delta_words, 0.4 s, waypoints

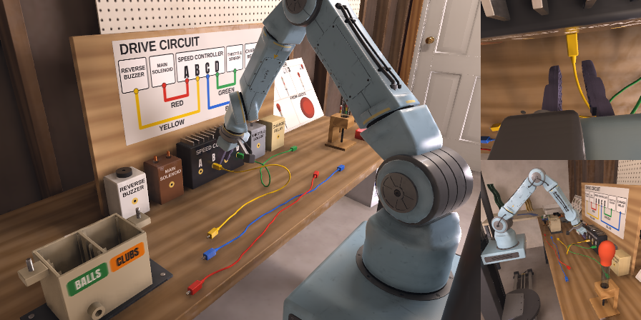R -58 434 981, -35 90 25, 59 0 81, 24. Camera 523, 0 41 91, 100 0 0

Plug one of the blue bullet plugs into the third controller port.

R right 12 up 13 near 112 ccw 29
